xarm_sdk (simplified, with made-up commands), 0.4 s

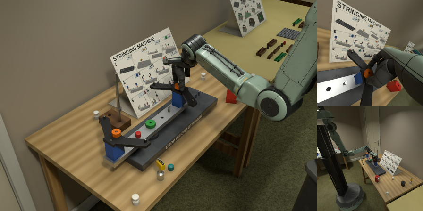R 600 154 189, 0 0 -100, 98 -19 0, 11, tips 11 35 149, 28 77 151, 8 54 83, -13 51 74. Base. Camera -418 601 895, 76 -27 -59, -33 -94 1
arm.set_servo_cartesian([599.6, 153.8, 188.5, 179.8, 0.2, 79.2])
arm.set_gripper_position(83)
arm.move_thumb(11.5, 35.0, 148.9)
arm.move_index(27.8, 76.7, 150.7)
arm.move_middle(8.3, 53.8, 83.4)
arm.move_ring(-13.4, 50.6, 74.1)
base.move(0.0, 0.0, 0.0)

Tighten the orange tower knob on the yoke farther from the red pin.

arm.set_servo_cartesian([599.0, 154.2, 188.8, 179.9, 0.2, 79.2])
arm.set_gripper_position(79)
arm.move_thumb(20.2, 31.4, 149.0)
arm.move_index(20.1, 78.6, 150.6)
arm.move_middle(8.3, 53.8, 82.6)
arm.move_ring(-13.3, 50.6, 73.3)
